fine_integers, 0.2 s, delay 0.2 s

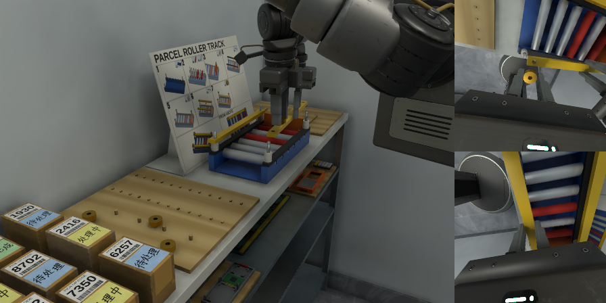R 431 23 947, 0 0 -100, 93 36 0, 19. L 362 154 981, 2 -10 -99, 29 -95 10, 26. Camera -162 825 1247, 66 -64 -38, -70 -72 0
43071,2324,94710,17777,25886,-23,1935,36168,15393,98144,30047,4488,149,2573

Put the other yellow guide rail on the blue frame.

41528,4384,93976,18669,25250,-28,942,36136,15423,98167,30039,4491,153,1280
